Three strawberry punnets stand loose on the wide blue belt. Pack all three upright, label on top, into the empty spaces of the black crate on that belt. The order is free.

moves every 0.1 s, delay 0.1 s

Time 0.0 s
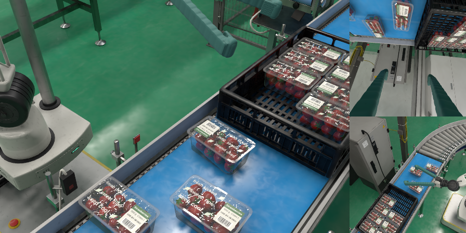C543 R548613445576525440562499578190e353530498

hold
R499503500502501500500
R498508499505504501500
R497514498509507501500
R496519498513509502500
R495522497515511502500
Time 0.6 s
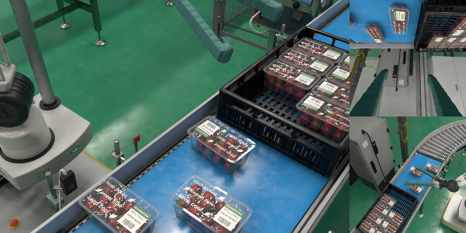C543 R547618445570533437569490572190e356530498

R495522497515511502500
R496522498515511503500
R495520498516511503500
R495521498516511502500
R495520498515511502500
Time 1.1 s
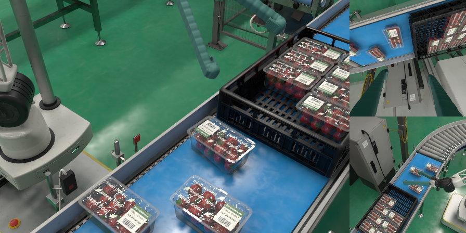C543 R544630443556554437582475551190e364530499

R496520499515510502500
R496519498516510502500
R495518498516510502500
R496519499516510502500
R495519498516510502500
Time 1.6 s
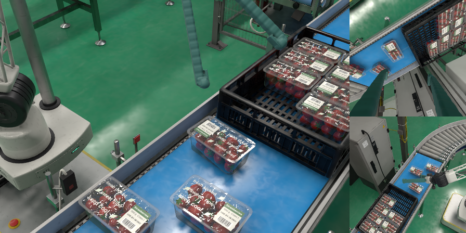C543 R542640443542573446591466526190e373531498

R495518498516510501500
R496518498516510501500
R496518499516510501500
R496518498516509501500
R496517498516509501500
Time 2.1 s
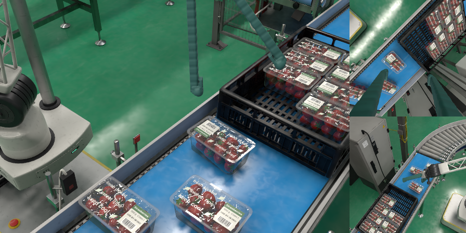C543 R539650442533587463593464498190e380532495

R496518498516510501500
R496518499516510500500
R495517499516509500500
R496517499517509500500
R497517499517509500500
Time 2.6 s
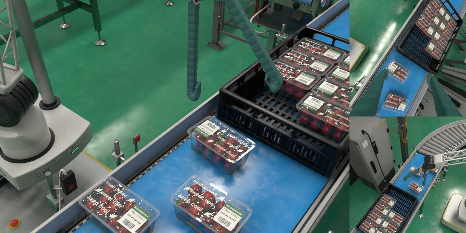C543 R537660442528595486591470471190e387533489

R496516498516509499500
R496516498516509499500
R497516498516509499500
R497516499516509499500
R496515499516509499500
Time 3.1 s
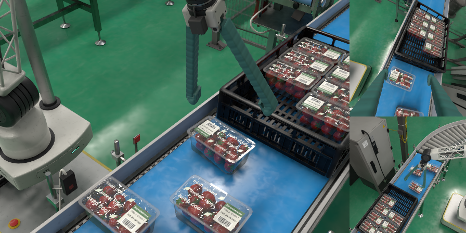C543 R536668441529595511583480448190e392535481

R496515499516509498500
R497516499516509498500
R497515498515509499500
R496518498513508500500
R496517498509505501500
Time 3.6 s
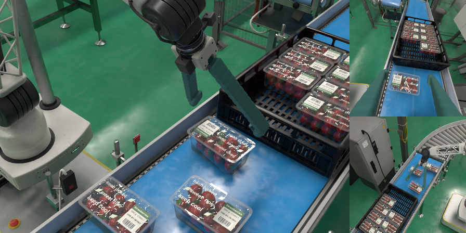C543 R534677440535588531573496432190e396537472

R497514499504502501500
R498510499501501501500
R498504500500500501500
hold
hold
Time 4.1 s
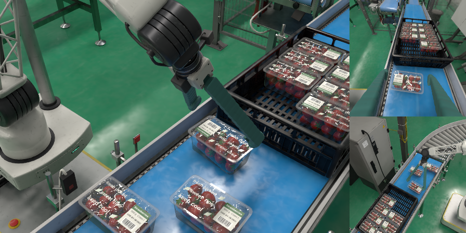C543 R533681440534587534572499430190e399538469

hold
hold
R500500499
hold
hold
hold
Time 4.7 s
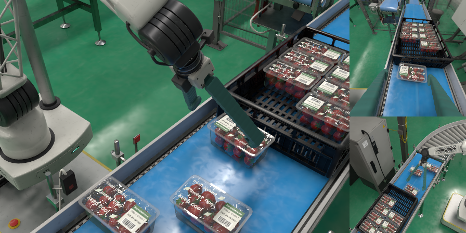C543 R533681439534588534572499430190e399538469

hold
R511502504
R522505508500501500500
R529508511
R530506512500501500500
R524505509500501499500
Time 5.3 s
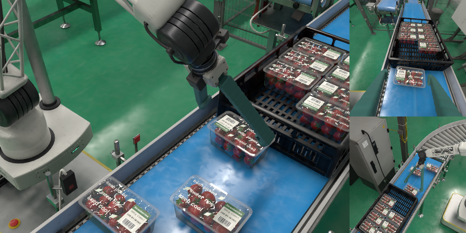C543 R544684444533588534571500430190e407540468

R515503506
R507500502
hold
hold
hold
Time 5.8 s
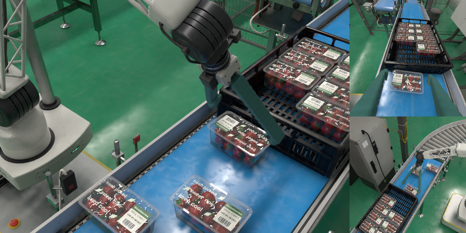C543 R548685445534588534571499429190e409541468

hold
hold
hold
R499508500
R498516499
R498521498
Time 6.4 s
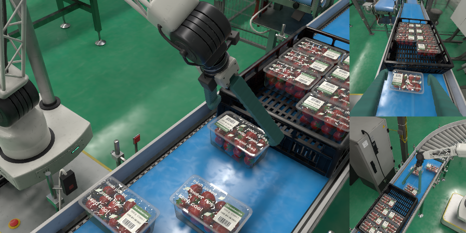C543 R548688445535588534571499429190e410542467

R499520498
R500515499
R499509500500500500478
R499504501
hold
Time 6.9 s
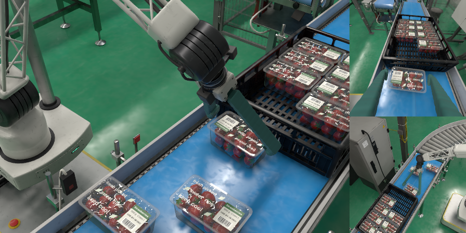C543 R547695445535587534571499429190e412543465

hold
R501499500
hold
hold
R500500500
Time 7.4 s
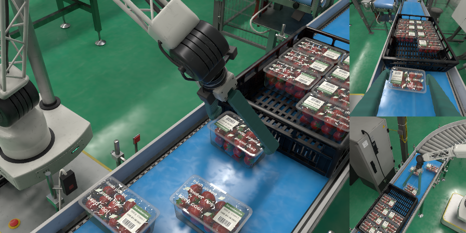C543 R547695445535587534571499429175e412543465

R500500500500500500491
hold
hold
hold
R500494500
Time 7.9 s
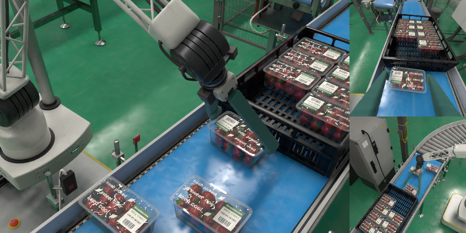C543 R548695445535588534571499429175e412543466

R500486500
R500475500
R499465500
R499461500
R500464499
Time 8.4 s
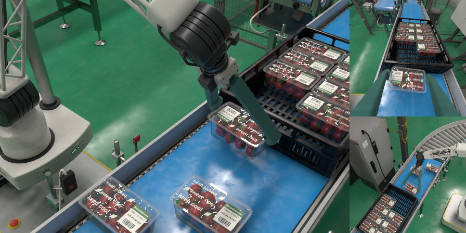C543 R547682445534588533570499429175e407541468

R501473499
R500482500
R500491500
hold
hold
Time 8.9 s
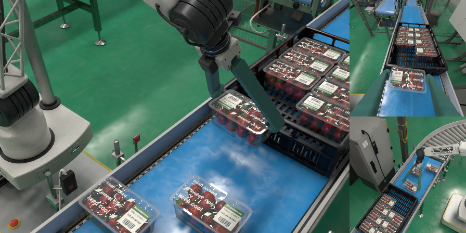C543 R548674445535587534571499429175e405540469

R499499500
R499497500
R500488500
R503478501
R513468503
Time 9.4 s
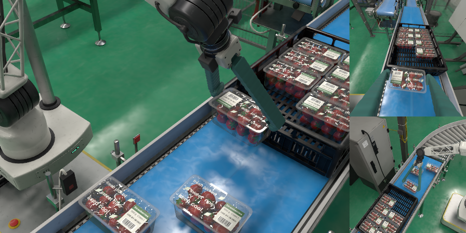C543 R548669445535587534570499429175e404539470

R525466506500499500500
R538477509500498500500
R546491511501497499500
R550498511
R550500510501498498500
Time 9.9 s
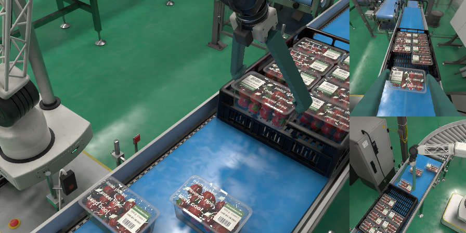C543 R568660450531589534573501432175e420545467

R550501511501498498500
R548502510501498498500
R542501508501498498500
R535501507
R524500505501499498500
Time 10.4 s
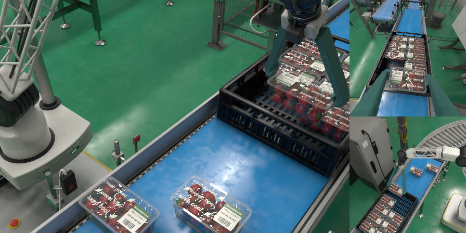C543 R592662455530588536576501435175e441556464

R514499503
R506498500
hold
R499498500
hold
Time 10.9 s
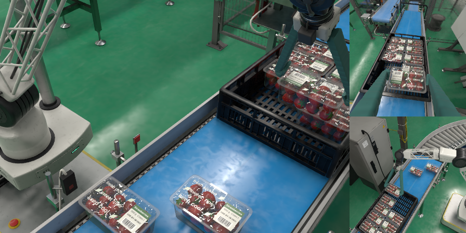C543 R596662456531588537576500435175e444558463

hold
hold
R499498500
R499497500
hold
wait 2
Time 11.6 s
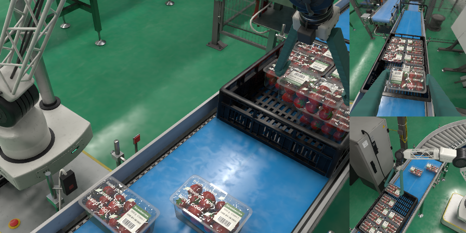C543 R596662456531588537576500435175e443558464

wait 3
R500510496500501500500
R501523493
R500538494500501500500
R498544496
R498543497
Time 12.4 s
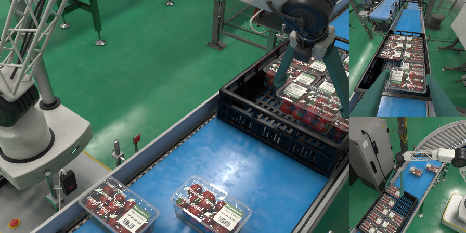C543 R596677454532587537575500434175e445559462

R497536498
R497530498
R498526498
R499518499
R499512500499500500515
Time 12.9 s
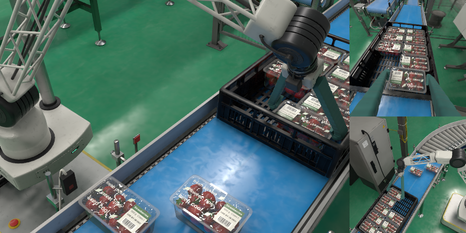C543 R595693453532587537575500434175e448561460

R499504500499500500509
hold
hold
hold
hold
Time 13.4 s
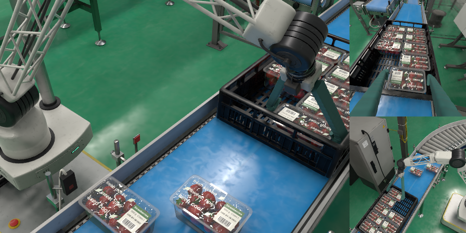C543 R595694453532588536575500434184e448561460

R500499500499500499500
R500494500495499494500
R499487501490499489500
R499483501487499486500
R501485500487500486500
R507489494491500490500
